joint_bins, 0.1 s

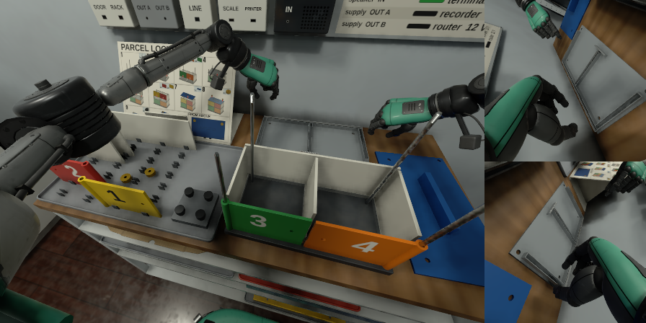R joints 72 35 -50 54 94 -67 -93, 685 -235 85, 42 0 -91, 3 100 1, 18, tips 15 24 125, 15 69 126, 6 44 74, -10 40 66, -22 39 60. L joints 88 29 -73 57 102 -57 -79, 703 117 155, 46 0 -89, -2 100 0, 18, tips 15 -23 124, 15 -70 126, 6 -43 74, -10 -40 66, -21 -39 60. Torso joints 230. Base. Head 15 40. Camera 142 23 480, 64 20 -74, 26 -96 -4

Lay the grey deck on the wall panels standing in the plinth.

130 121 128 116 128 130 119 48 128 128 128 128 128 128 128 128 128 128 128 128 128 128 128 121 125 130 123 127 132 121 49 128 128 128 128 128 128 128 128 128 128 128 128 128 128 128 128 128 128 128 128 128
